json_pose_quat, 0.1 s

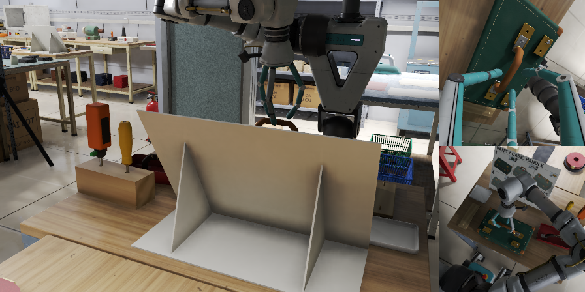R 390 -92 956, -20 0 -98, -98 -4 20, 44, tips 0 -29 200, 25 14 199, -24 14 199. Camera 1371 243 1222, -84 -43 -32, -46 89 1
{"arm": {"position": [0.390, -0.092, 0.956], "rotation": [0.069, 0.717, -0.690, -0.073], "gripper": 0.044, "thumb": [0.000, -0.029, 0.200], "index": [0.025, 0.014, 0.199], "middle": [-0.024, 0.014, 0.199]}}

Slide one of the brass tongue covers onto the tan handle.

{"arm": {"position": [0.391, -0.090, 0.971], "rotation": [0.067, 0.728, -0.679, -0.069], "thumb": [0.000, -0.028, 0.200], "index": [0.025, 0.014, 0.200]}}
